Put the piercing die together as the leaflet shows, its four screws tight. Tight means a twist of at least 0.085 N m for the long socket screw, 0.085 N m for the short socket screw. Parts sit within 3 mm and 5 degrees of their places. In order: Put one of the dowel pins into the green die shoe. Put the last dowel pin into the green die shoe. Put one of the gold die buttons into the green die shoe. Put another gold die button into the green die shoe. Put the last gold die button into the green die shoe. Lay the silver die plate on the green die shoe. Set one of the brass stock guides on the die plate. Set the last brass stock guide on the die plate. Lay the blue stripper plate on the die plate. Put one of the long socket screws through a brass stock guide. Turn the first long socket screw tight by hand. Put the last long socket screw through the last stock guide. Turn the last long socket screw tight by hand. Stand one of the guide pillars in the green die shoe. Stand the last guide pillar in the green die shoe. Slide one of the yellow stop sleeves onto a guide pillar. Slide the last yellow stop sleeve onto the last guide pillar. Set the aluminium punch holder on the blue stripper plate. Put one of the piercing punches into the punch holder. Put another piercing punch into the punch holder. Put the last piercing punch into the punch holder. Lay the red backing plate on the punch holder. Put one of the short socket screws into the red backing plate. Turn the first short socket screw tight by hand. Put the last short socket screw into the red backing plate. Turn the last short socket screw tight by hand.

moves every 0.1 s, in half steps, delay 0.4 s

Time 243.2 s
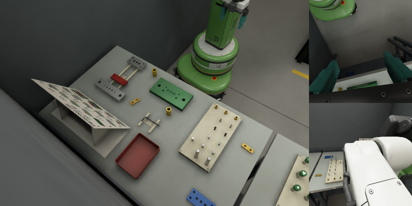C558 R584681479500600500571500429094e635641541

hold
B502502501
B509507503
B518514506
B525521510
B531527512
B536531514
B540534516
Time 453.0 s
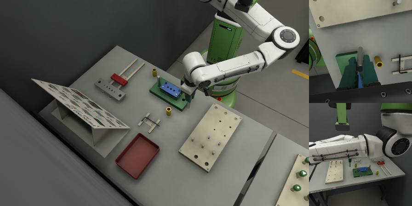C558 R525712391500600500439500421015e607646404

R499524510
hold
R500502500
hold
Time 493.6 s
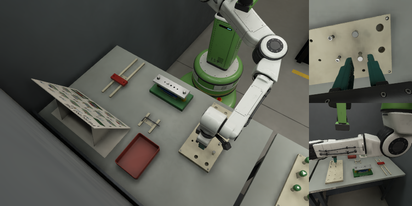C558 R539731339500600500438500421031e594648396

hold
R500500500500500500469
hold
hold
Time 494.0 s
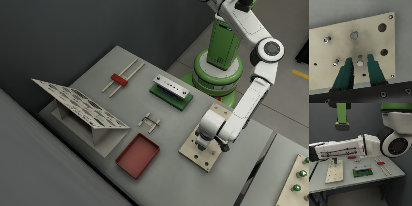C558 R538736339500600500438500422031e593651396

R501498502
hold
hold
hold
hold
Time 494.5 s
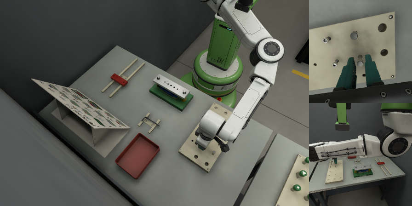C558 R538736339500600500438500422018e593651396

R500490500
R500472500
R498448501
R498426504e513456495
R493412516e520446498
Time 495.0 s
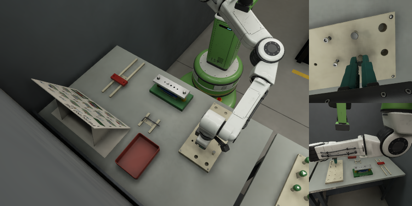C558 R538735340500600500438500422012e593651396

R487410533e523452503
R479426555e525472511
R470454574
R463478590
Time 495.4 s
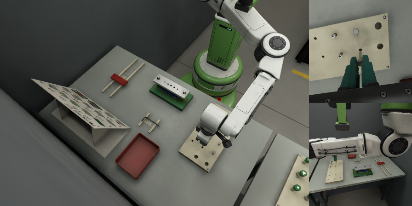C558 R538721341500600499438499422012e597643396

R460492596
R460498601
R458502602e497504499
R457500600e492504495
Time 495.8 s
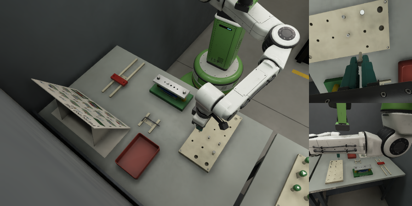C558 R533710353500600499438499422012e601639397

R457500600e485506490
R458500602
R460500601502500499500
R459500599
